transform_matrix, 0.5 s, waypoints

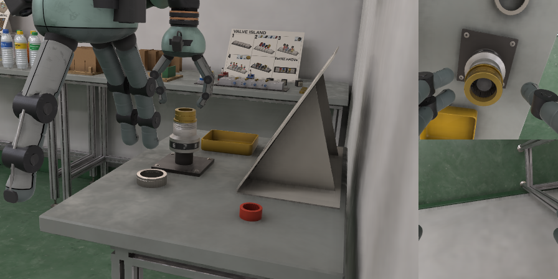R 545 -237 1063, 0 0 -100, 0 100 0, 126, tips 0 -75 146, 12 74 147, -12 74 147. L 354 312 1005, 0 1 -100, -97 -24 0, 65, tips 0 41 145, 12 -41 147, -12 -41 147. Base. Camera 761 -515 1170, -37 89 -27, 92 39 4
right matrix: -1.000 0.000 -0.002 0.545 0.000 1.000 -0.001 -0.237 0.002 -0.001 -1.000 1.063; gripper: 0.126; thumb: 0.000 -0.075 0.146; index: 0.012 0.074 0.147; middle: -0.012 0.074 0.147
left matrix: 0.236 -0.972 -0.001 0.354 -0.972 -0.236 0.005 0.312 -0.005 -0.001 -1.000 1.005; gripper: 0.065; thumb: 0.000 0.041 0.145; index: 0.012 -0.041 0.147; middle: -0.012 -0.041 0.147
base: 0.000 0.000 0.000

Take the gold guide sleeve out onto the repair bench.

right matrix: -1.000 0.000 0.001 0.545 0.000 1.000 -0.004 -0.237 -0.001 -0.004 -1.000 1.063
left matrix: 0.336 -0.942 -0.002 0.356 -0.942 -0.336 0.005 0.328 -0.005 0.001 -1.000 1.001; gripper: 0.067; thumb: 0.000 0.042 0.145; index: 0.012 -0.042 0.147
